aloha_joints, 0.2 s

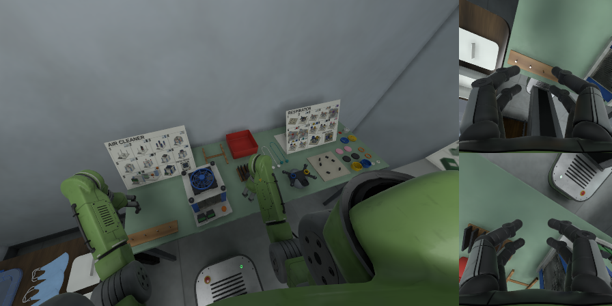R joints 7 -29 50 83 132 131 4, 395 -238 130, -1 0 -100, -52 85 0, 40, tips 18 -28 147, 18 28 147, -18 28 147, -18 -28 146. L joints 19 -24 70 64 124 142 -143, 437 322 210, 0 0 -100, 37 -93 0, 51, tips 18 33 147, 18 -33 147, -18 -33 147, -18 33 146. Torso joints 848. Base. Head -17 52. Camera 104 -22 888, 59 -19 -78, -30 -95 0
[0.336, -0.422, 1.229, 1.117, 2.168, 2.484, -2.496, 0.40, 0.018, 0.033, 0.147, 0.018, -0.033, 0.147, -0.018, -0.033, 0.147, -0.018, 0.033, 0.146, 0.129, -0.508, 0.877, 1.446, 2.306, 2.292, 0.061, 0.32, 0.018, -0.028, 0.147, 0.018, 0.028, 0.147, -0.018, 0.028, 0.147, -0.018, -0.028, 0.146, 0.848, 0.000, 0.000, 0.000, -0.304, 0.901]

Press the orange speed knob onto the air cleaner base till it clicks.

done
